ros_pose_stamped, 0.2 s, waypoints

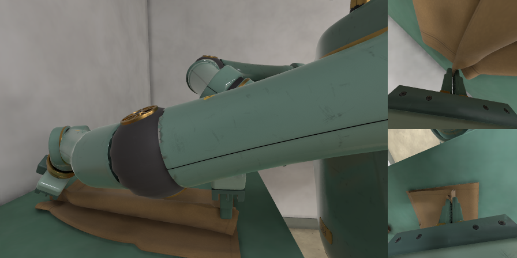R 347 56 65, 3 -32 -95, -8 94 -32, 4. L 788 -14 43, 66 -38 -64, -7 82 -57, 4. Base. Camera 328 430 259, 20 -97 -12, -98 -20 -1
right_pose: {position: {x: 0.3474, y: 0.0558, z: 0.0651}, orientation: {x: -0.043, y: 0.986, z: -0.162, w: 0.006}}
right_gripper: {position: 0.0036}
left_pose: {position: {x: 0.7881, y: -0.0144, z: 0.0428}, orientation: {x: -0.139, y: 0.895, z: -0.266, w: 0.330}}
left_gripper: {position: 0.0044}
base: {forward: 0.0000, left: 0.0000, turn_left: 0.000}

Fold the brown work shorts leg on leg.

right_pose: {position: {x: 0.3471, y: 0.0609, z: 0.0513}, orientation: {x: -0.042, y: 0.985, z: -0.165, w: 0.007}}
right_gripper: {position: 0.0000}
left_pose: {position: {x: 0.7881, y: -0.0128, z: 0.0383}, orientation: {x: -0.137, y: 0.895, z: -0.271, w: 0.325}}
left_gripper: {position: 0.0000}
base: {forward: 0.0000, left: 0.0001, turn_left: 0.000}
